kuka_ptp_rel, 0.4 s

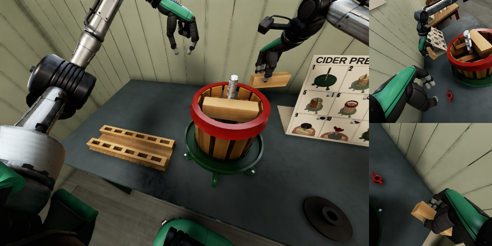R joints 101 16 -70 58 68 -75 15, 700 -44 212, -7 -5 -100, 90 42 -9, 28, tips 15 24 124, 21 67 126, 4 67 125, -13 66 122, -28 63 109. L joints 99 42 -48 69 96 -96 -36, 608 230 320, 0 0 -100, -42 91 0, 26, tips 14 -22 124, 24 -62 125, 7 -62 125, -10 -42 56, -21 -41 51. Torso joints 167. Base. Camera 177 35 467, 60 32 -74, 38 -92 -9

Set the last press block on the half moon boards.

R: PTP_REL {A1 4.45, A2 -1.63, A3 1.44, A4 6.67, A5 -1.85, A6 -7.07, A7 11.24}
R: GRIP(13.7)
L: PTP_REL {A1 -0.02, A2 -0.03, A3 -0.02, A4 -0.06, A5 -0.01, A6 0.02, A7 -0.04}
L: GRIP(25.9)
